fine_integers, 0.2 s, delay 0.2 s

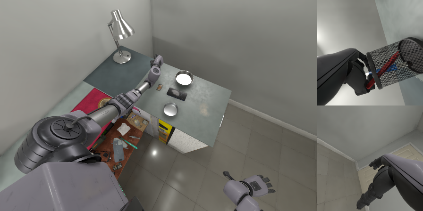R 534 -364 217, 26 -48 -84, 89 -21 40, 96, tips 15 -12 123, 26 105 124, 5 106 125, -16 106 122, -40 102 103. L 635 643 311, 12 95 -30, -99 10 -8, 1, tips 15 -34 108, 22 -54 110, 5 -45 63, -12 -43 56, -28 -40 51. Base. Camera 199 48 967, 28 34 -90, 78 -63 0
53439,-36421,21697,20768,15010,-1017,9600,1503,-1200,12308,2592,10546,12442,500,10623,12529,-1610,10622,12173,-3973,10204,10317,63530,64278,31116,-13743,14300,9147,123,1487,-3354,10760,2151,-5431,10966,500,-4524,6255,-1176,-4267,5560,-2767,-3977,5063,0,0,0

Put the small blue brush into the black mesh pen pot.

53434,-36424,21696,20768,15010,-1018,9600,1500,-1194,12310,2592,10539,12445,500,10616,12531,-1610,10615,12175,-3972,10200,10320,63524,64271,31115,-13739,14296,9145,306,1487,-3254,10760,2151,-5537,10972,500,-4487,6277,-1161,-4231,5593,-2736,-3945,5084,14,3,0
